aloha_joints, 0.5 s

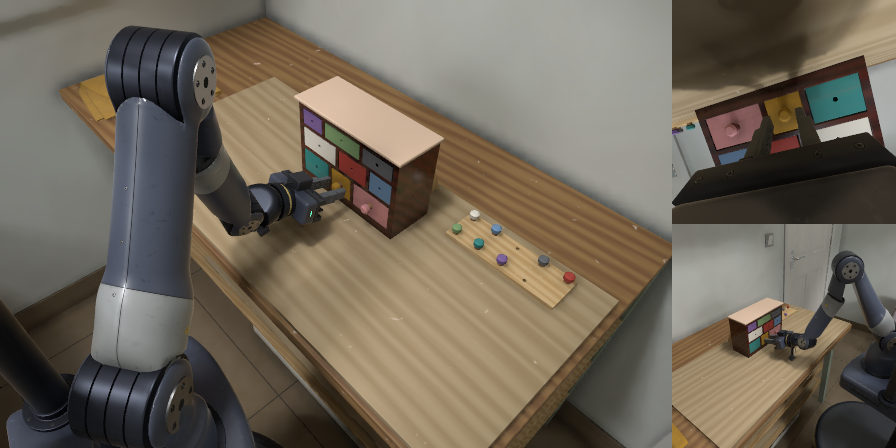R joints -46 44 111 -135 51 -18, 507 292 67, 93 18 -33, -18 98 2, 34. Torso joints 398. Base. Camera 116 -354 747, 37 59 -72, 85 -52 1
[-0.809, 0.760, 1.932, -2.352, 0.885, -0.316, 0.31, 0.398, 0.000, 0.000, 0.000]

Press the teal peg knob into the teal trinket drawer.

[-0.881, 0.609, 2.019, -1.937, 1.095, 0.066, 0.31, 0.398, 0.000, 0.000, 0.000]
